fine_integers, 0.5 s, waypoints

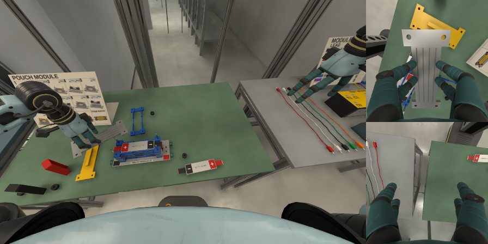R 449 -439 340, 0 0 -100, -25 97 0, 112, tips 19 -66 131, 19 66 131, -19 66 131, -19 -66 131. L 357 369 182, 0 1 -100, 82 57 0, 36, tips 19 24 130, 19 -28 131, -19 -28 131, -19 24 131. Base. Head 0 54. Camera 126 0 621, 58 0 -81, 0 -100 0
44917,-43915,34012,-3928,31163,-41,11170,1856,-6606,13107,1857,6593,13112,-1857,6593,13112,-1857,-6604,13108,35746,36899,18200,-14608,-27738,-59,3575,1865,2438,13044,1857,-2757,13067,-1857,-2754,13061,-1857,2442,13057,0,0,0,16,9499

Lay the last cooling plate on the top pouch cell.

44935,-43985,33971,-3929,31161,-35,11170,1856,-6583,13117,1857,6566,13123,-1857,6566,13123,-1857,-6567,13123,36388,23929,17862,-20611,-23722,-8,2101,1865,346,12261,1857,341,11841,-1857,339,11884,-1857,-654,11709,3,-5,0,24,9496
